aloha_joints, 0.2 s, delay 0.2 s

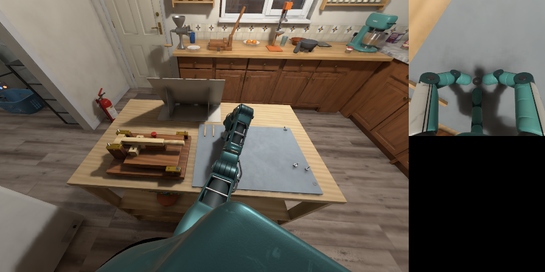R joints 78 51 65 22 -83 149, 240 -575 10, 0 1 -100, -73 69 0, 24, tips 0 -20 137, 18 10 137, -17 10 137. Torso joints 567. Base. Head -56 48. Camera 74 -66 600, 37 -55 -74, -83 -56 0
[1.367, 0.898, 1.138, 0.380, -1.448, 2.600, 0.16, 0.000, -0.020, 0.137, 0.018, 0.010, 0.137, -0.017, 0.010, 0.137, 0.567, 0.000, 0.000, 0.000, -0.979, 0.839]

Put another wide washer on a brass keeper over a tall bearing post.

[1.368, 0.888, 1.131, 0.384, -1.428, 2.591, 0.15, 0.000, -0.017, 0.137, 0.016, 0.009, 0.137, -0.015, 0.008, 0.137, 0.567, 0.000, 0.000, 0.000, -0.978, 0.839]
